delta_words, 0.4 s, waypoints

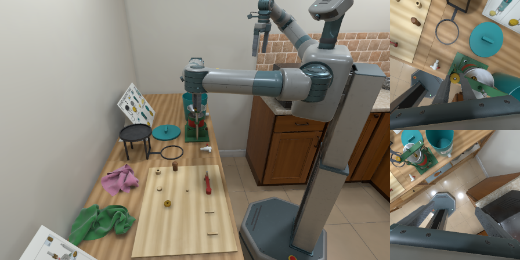R 392 257 1366, 0 100 0, 63 0 78, 128. L 5 536 1164, 0 100 0, -57 0 82, 28. Base. Camera 771, -1 51 86, 100 1 0

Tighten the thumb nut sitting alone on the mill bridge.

R right 0 tipaway 0 L left 1 up 1 near 1 cw 46 close 28 B500500500
